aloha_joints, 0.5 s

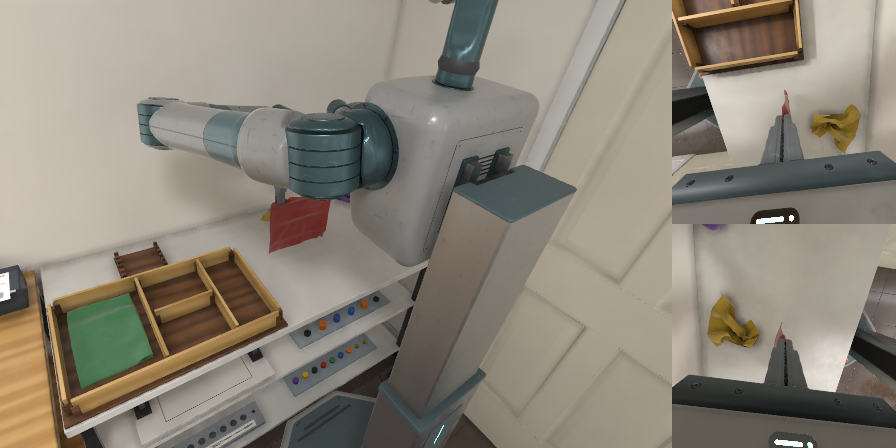R joints 69 40 -82 111 73 -90 -19, 550 -183 243, 0 0 -100, -100 2 0, 2. L joints 80 19 -96 101 78 -83 -7, 552 18 243, 0 0 -100, 100 -1 0, 2. Torso joints 927. Base. Camera -319 550 855, 62 -56 -56, -60 -79 12
[1.389, 0.329, -1.678, 1.766, 1.367, -1.440, -0.122, 0.02, 1.207, 0.689, -1.434, 1.932, 1.271, -1.578, -0.331, 0.01, 0.927, 0.000, 0.000, 0.000]

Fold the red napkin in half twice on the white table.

[1.346, 0.341, -1.713, 1.889, 1.275, -1.437, 0.010, 0.00, 1.151, 0.720, -1.462, 2.051, 1.190, -1.566, -0.248, 0.00, 0.927, 0.000, 0.000, 0.000]
